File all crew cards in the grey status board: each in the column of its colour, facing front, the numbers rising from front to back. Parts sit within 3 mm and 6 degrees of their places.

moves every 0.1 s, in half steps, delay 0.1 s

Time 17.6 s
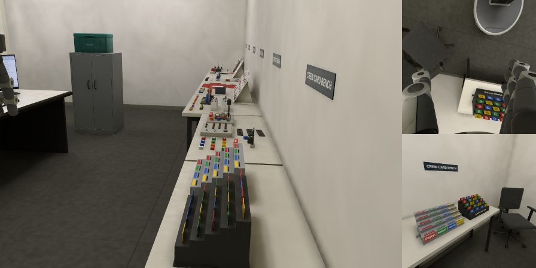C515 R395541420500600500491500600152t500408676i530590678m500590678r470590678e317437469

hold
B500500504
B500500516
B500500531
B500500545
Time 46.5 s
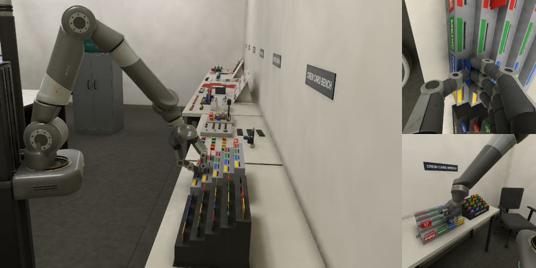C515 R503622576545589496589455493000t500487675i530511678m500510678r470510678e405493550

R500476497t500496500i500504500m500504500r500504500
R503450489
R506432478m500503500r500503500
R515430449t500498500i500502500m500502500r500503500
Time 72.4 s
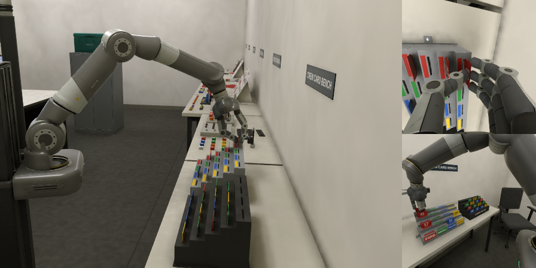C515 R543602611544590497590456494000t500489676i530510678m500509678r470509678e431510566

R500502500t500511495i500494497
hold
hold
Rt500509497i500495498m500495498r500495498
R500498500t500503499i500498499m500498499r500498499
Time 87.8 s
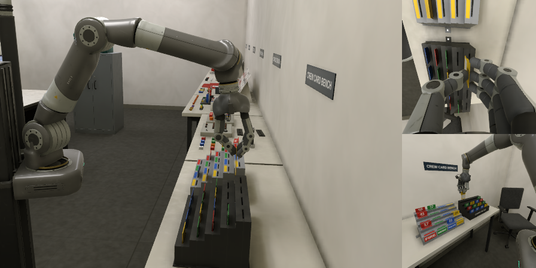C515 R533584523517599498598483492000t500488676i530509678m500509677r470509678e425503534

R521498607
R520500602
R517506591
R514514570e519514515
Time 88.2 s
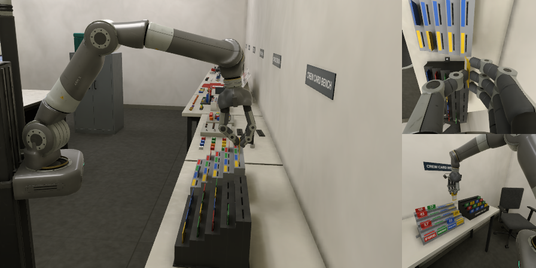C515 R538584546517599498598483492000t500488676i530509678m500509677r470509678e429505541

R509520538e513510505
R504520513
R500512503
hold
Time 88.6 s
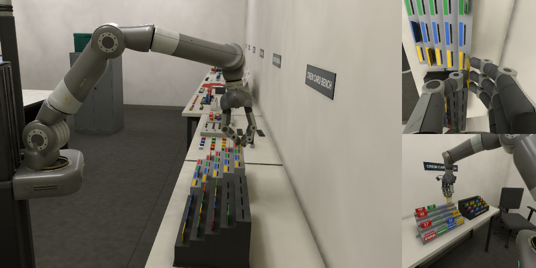C515 R540588554516599498598483492000t500488676i530509678m500509677r470509678e431507542

hold
R500510500
R500520500500502500500
R499526501500502497500
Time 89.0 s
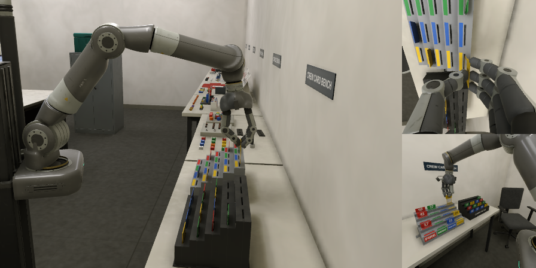C515 R540590554517599499598483492000t500488676i530509678m500509677r470509678e432507542

R499528501500500492500
R497530500499500484500
R496530498498500477500
R496528498499500473500
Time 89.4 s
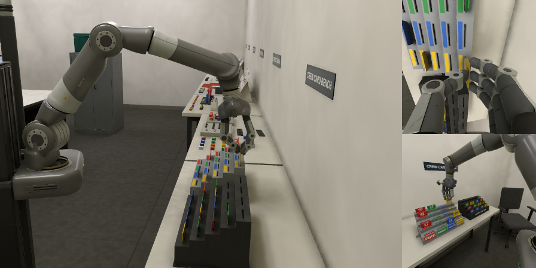C515 R540597554525597498597475492000t500488676i530509678m500509677r470509678e427504542

R496526498498500472500
R496524498496500476500
R496518501499500482500
R499508501500500489500
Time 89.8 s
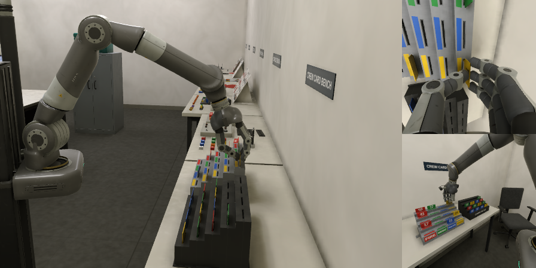C515 R539602554542591496590458492000t500488676i530509678m500510678r470509678e420500543

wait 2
Rt500508496i500495498m500497499r500495498
R500498500t500503499i500498500m500499500r500498500
Rt500499500i500501500m500501500r500501500
R500494500t500498500i500502500m500502500r500502500
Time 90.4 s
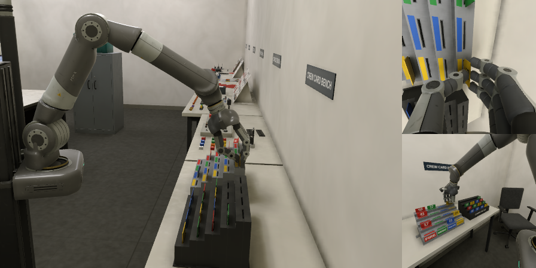C515 R539602554545589496589455492000t500488676i530510679m500510678r470510679e419499543

R500486500t500497500i500503500m500503500r500503500
R500478497t500496500i500504500m500504500r500504500
R498468483t500494500i500506500m500505500r500505500
R494464464t500496500i500504499
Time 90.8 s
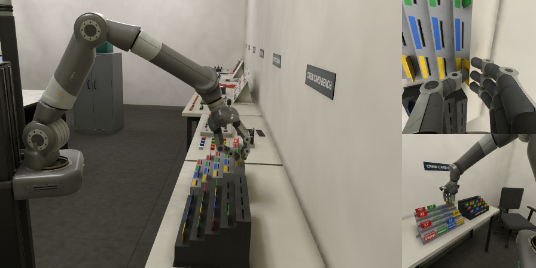C515 R539599553545589496589455493006t500484676i530513679m500514678r470514679e417498542

R489470433m500502500
R485482409
R481494396
R480498392
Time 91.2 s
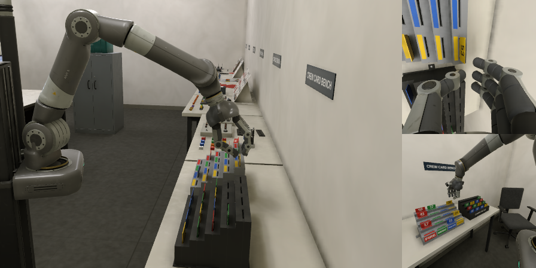C515 R536593537545589496589454492012t500481676i530516678m500517678r470517679e412496537

R480500392
R482502393
R482504393
R480504392
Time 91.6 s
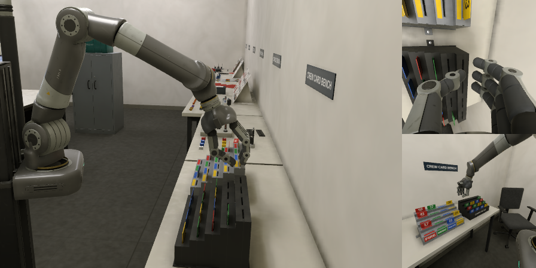C515 R532593513545589497589454492012t500481676i530516678m500517678r470517679e409496530

R480502392
R482502393
R480502395
R482504393e500510453
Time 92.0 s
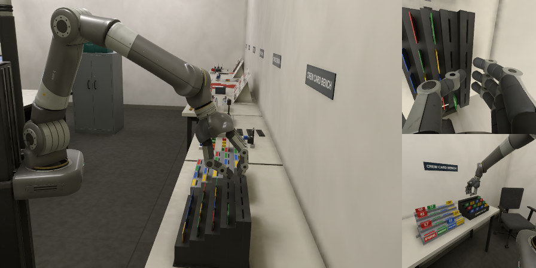C515 R527594489545589497589455492012t500481676i530516678m500517678r470517679e409497522

R482506393
R481510396
R484520416
R489530439
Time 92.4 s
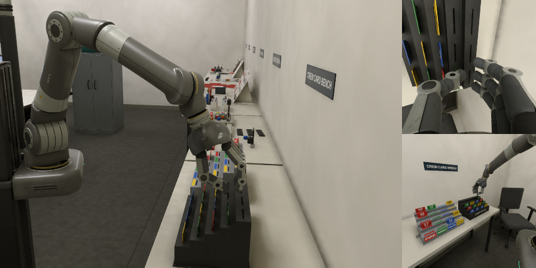C515 R523596466545589497589455492012t500481676i530517678m500517678r470517679e410501511

R495538466
R497542489
R500536500
R499526501
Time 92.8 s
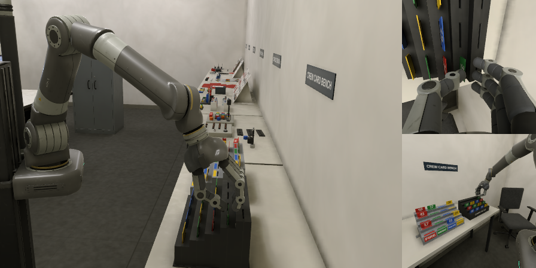C515 R522605460545589497589455492012t500481676i530516678m500517678r470517679e413504507

R499514501
hold
hold
hold
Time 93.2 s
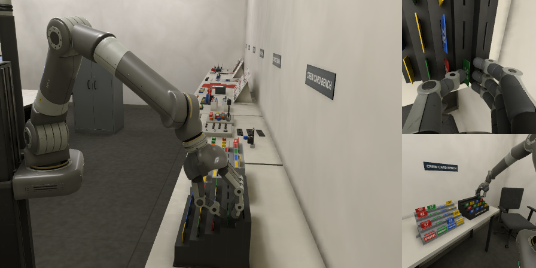C515 R522607460545589497589455492012t500481676i530516678m500517678r470517679e413504507

R500502500t500504500i500496500m500495500r500494500
R500504500500498500500t500505500i500495500m500494500
Rt500505500i500495500r500494499
Rt500505500i500495500m500494500r500492499
R500504500t500505500i500495500m500495500
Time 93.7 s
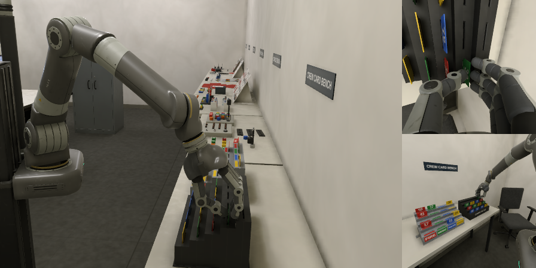C515 R522607460546589497589454493002t500485676i530512678m500511678r470514679e413504507

R500502500500500503500t500501500i500499500m500499500r500497499
R501496501501500510500t500505497i500499498m500498498r500495497
R503488500502500517500t500509495i500497498m500496497r500494497
R504476499502500526500t500511495i500495498m500494497r500495498
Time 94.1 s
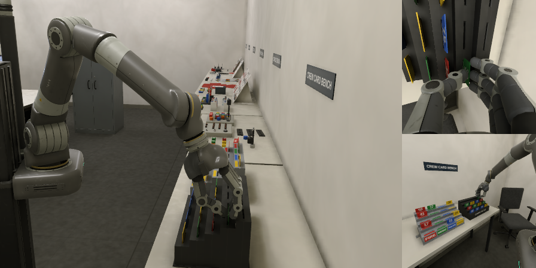C515 R522606460541591497591459493000t500487676i530510678m500510678r470510678e415505507

R507468499502500531500r500496498
R507460499502500531500r500496498
R504454499501502527500
R501444501501502516500
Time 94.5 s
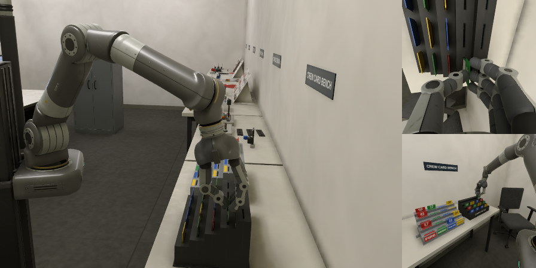C515 R523599460521598499597479493000t500488675i530509677m500509678r470509677e425510508

R500440508i500496498
R498448530
R496464556
R495482585
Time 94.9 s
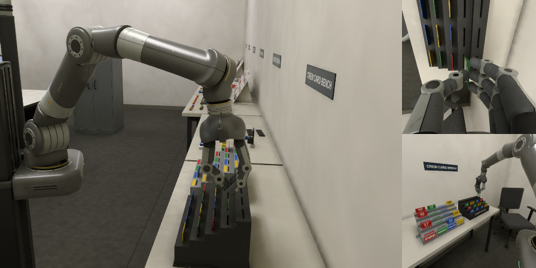C515 R523588465517599499598483492000t500488675i530509677m500509678r470509677e423507512

R493494600
R493502606
R493506609
R493508609
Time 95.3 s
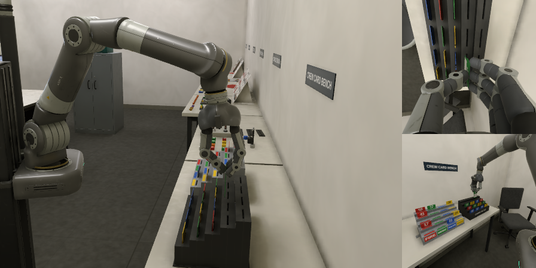C515 R521587487517599498598483492000t500488675i530509677m500509678r470509677e418501523

R493508609
R493508609
R492508607
R493508606
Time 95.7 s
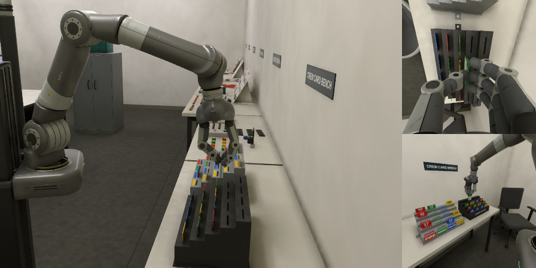C515 R520589511517599498598483492000t500488675i530509677m500509678r470509677e413497532

R494508607
R494508607
R492508607e494496520
R492508607
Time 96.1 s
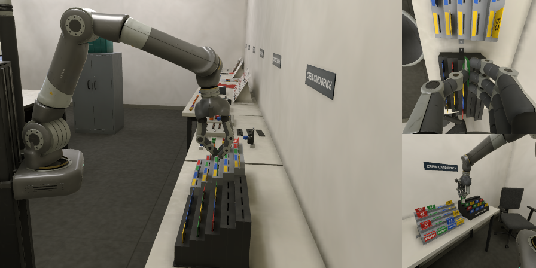C515 R518591535517599498598483492000t500488675i530509677m500509678r470509677e411496538

R493508606
R493510609501498501500
R493510609
R493508606
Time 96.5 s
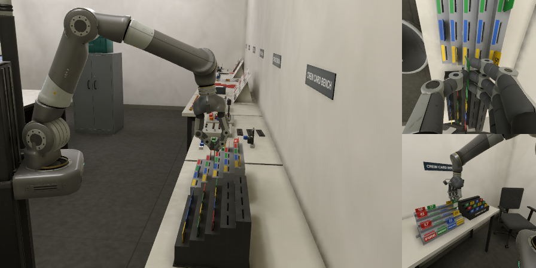C515 R516593559516599499598484493000t500488675i530509677m500509678r470509677e413496543

R493510606
R493514606
R493520603
R495528585
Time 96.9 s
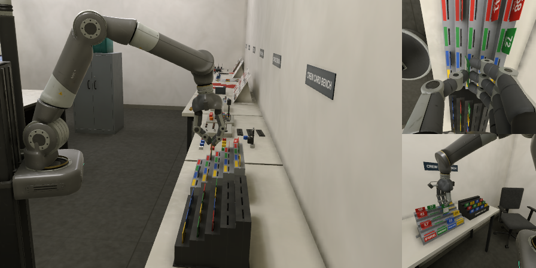C515 R515596583516599499598484493000t500488675i530509677m500509678r470509677e417498550

R497534561
R499532531501500499500
R498524510
R499512501
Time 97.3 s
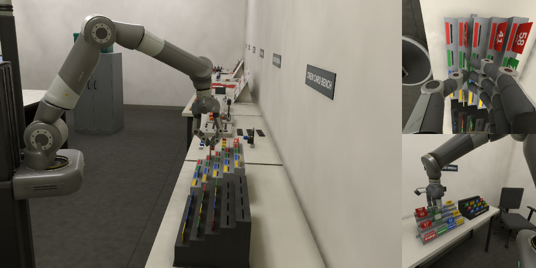C515 R514602594516599499598484493000t500488675i530509677m500509678r470509677e420500553

R499504499
hold
hold
R501508499
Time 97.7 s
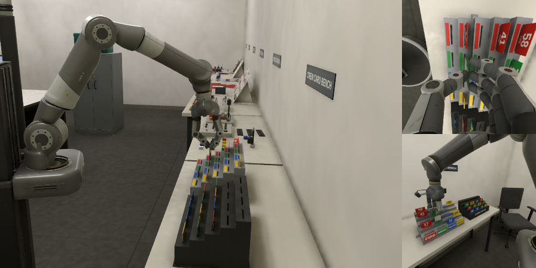C515 R514603594517599499598483493000t500488675i530509677m500509678r470509677e420500553

R501520499500502500500
R499528499500502497500
R497528500499500493500
R497528500498500483500
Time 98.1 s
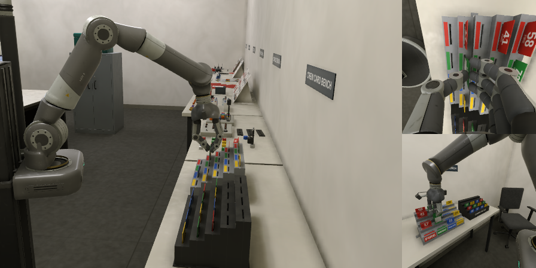C515 R514608594518598499598482492000t500488675i530509677m500509678r470509677e421501554

R497530500496500476500
R494530500496500473500
R494528500499500473500
R497522500499500476500
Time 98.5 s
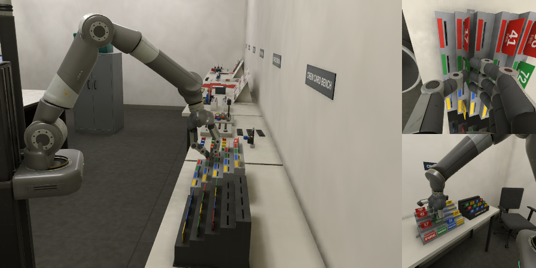C515 R514615594535594497593465492000t500488675i530509677m500509678r470509677e415498556

R497516500498498480500
R499510501
hold
R500502500
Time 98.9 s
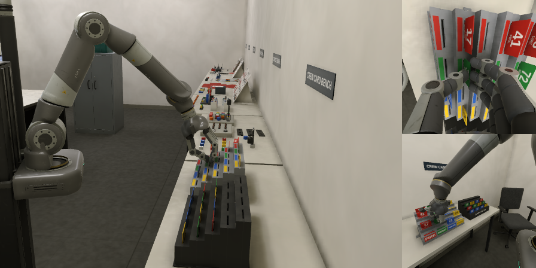C515 R513618594545589496589455493000t500488675i530510677m500509678r470510677e413497558

hold
Rt500507497i500496499m500495498r500497499
R501500499t500502499i500499500m500498500r500499500
R500498500t500499500i500501500m500501500r500501500
Rt500498500i500502500m500502500r500502500
R500496500t500497500i500503500m500503500r500503500
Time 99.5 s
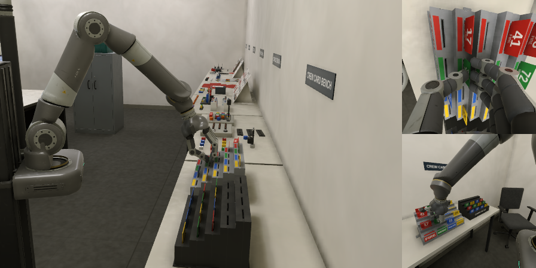C515 R513617594545589496589455493000t500487675i530511678m500511678r470511678e413497558

R501488499t500496500i500504500m500504500r500504500
R500478497
R500464486t500497500m500503500
R502454470m500502500r500502500
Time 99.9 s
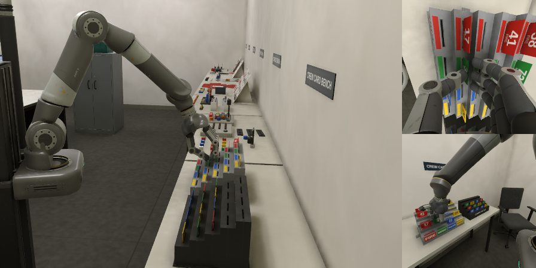C515 R513614593545589496589455493007t500484675i530515678m500514678r470515678e410496556

R503458442i500501500
R504468417t500499501i500501500
R505478401
R507486397
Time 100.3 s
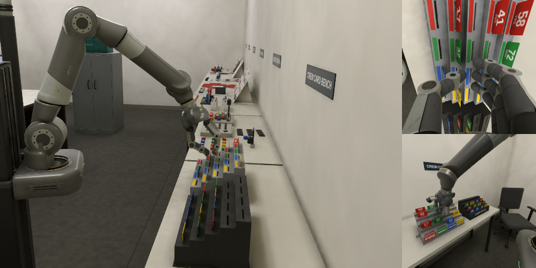C515 R514605579545589496589455493010t500482676i530516678m500516678r470516678e403493550

R507490397
R504490397
R504490397
R504490397
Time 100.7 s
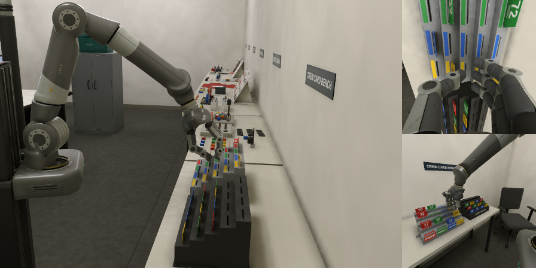C515 R515603556545589497589455493011t500482676i530516678m500516678r470516678e400491544

R506492395
R505492398
R505496398
R505502404
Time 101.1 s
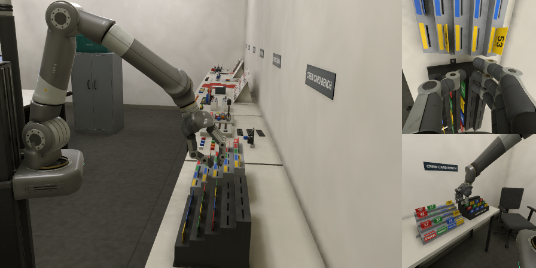C515 R516601533545589497589455493011t500482676i530516678m500516678r470516678e399492539

R503514422
R503526448
R502534473
R500538492e516506485
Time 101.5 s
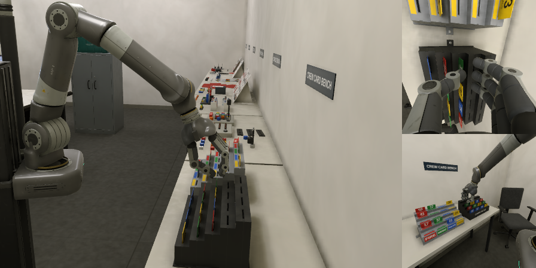C515 R517605518545589497589455493011t500482676i530516678m500516678r470516678e403493535

R500534500
R499526501
R499514501
hold
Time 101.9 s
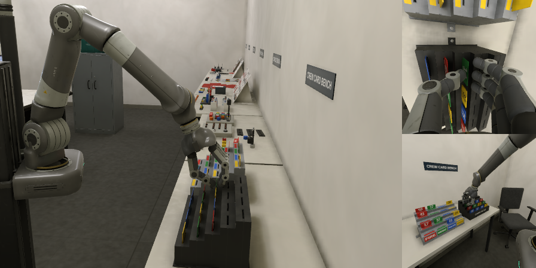C515 R517612518545589496589455493011t500482676i530516678m500516678r470516678e406494533

hold
hold
R499502501501500499500t500505500i500496500m500495500r500496500
R500504500t500506500i500495500m500494500r500495500
R500502500t500506500i500495500m500494500
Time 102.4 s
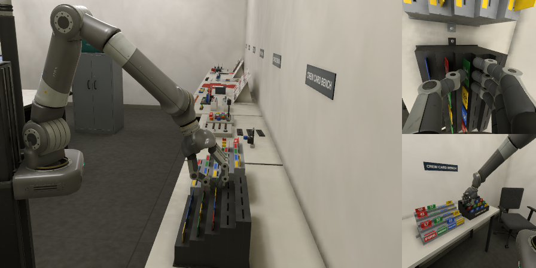C515 R517612518545589497589454493008t500484676i530515678m500515679r470515678e406494533

Rt500506500i500495500m500493499r500495500
Rt500500499i500495500m500493499r500495500
R500502500500500503500t500502499i500499500m500496498r500498500
R501496499501500510500t500507497i500498499m500494497r500499499
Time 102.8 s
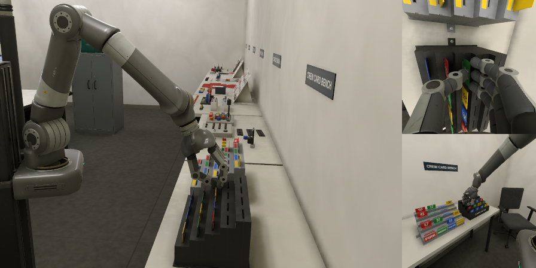C515 R517612518546589497589454493004t500486677i530510679m500513680r470510679e406494533

R503488500501500518500t500512495i500497498m500494497r500498498
R506476500501500527500t500514494i500495497m500494497r500496497
R506468500502500531500t500512495m500494498r500495498
R507462499502500531500i500495498
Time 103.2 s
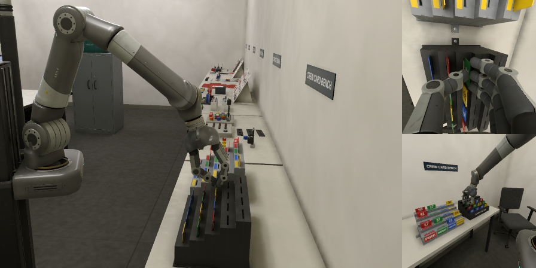C515 R517608518531595498595469493000t500489676i530510678m500510678r470510677e411496532

R506456500502500526500
R503450503501500516500
R500446506
R495456524
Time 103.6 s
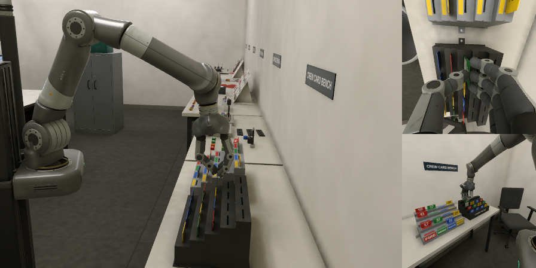C515 R518598518516599499598483492000t500489676i530509677m500509678r470510677e414497533

R492472549
R488486577
R483492596
R482498603
